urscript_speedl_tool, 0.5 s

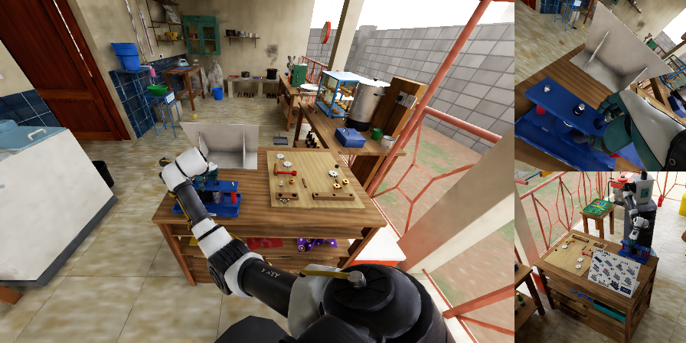R -205 494 542, -4 100 5, 2 -5 100, 44, tips 15 17 125, 21 76 126, 4 76 126, -12 76 121, -28 72 109. Base. Head -40 36. Camera 1432, 2 62 79, 100 -4 0

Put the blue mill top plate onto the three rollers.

speedl(in_tool([0.001, 0.000, 0.016, 0.01, -0.01, 0.00]), a=5)
rq_move(178)
set_thumb([0.000, -0.033, 0.013])
set_index([0.000, 0.020, 0.005])
set_middle([0.002, 0.011, 0.002])
set_ring([-0.001, 0.004, 0.001])
set_little([0.000, 0.000, 0.000])
set_base([0.000, 0.000, 0.000])
set_head([0.00, 0.00])
